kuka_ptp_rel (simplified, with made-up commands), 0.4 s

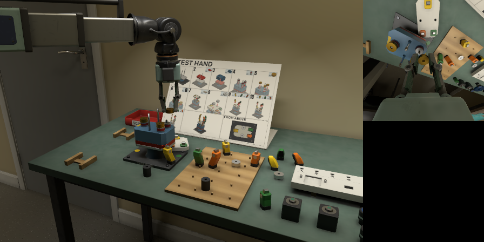R joints 35 87 97 111 0 -86 -66, 597 -384 172, 0 -1 -100, 52 -85 1, 23. Torso joints 706. Base. Camera -176 -850 456, 82 45 -35, 47 -88 -2

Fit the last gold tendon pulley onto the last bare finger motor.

PTP_REL {A1 -0.43, A2 -1.11, A3 -2.0, A4 -2.0, A5 -0.01, A6 1.12, A7 0.44}
GRIP(0.5)
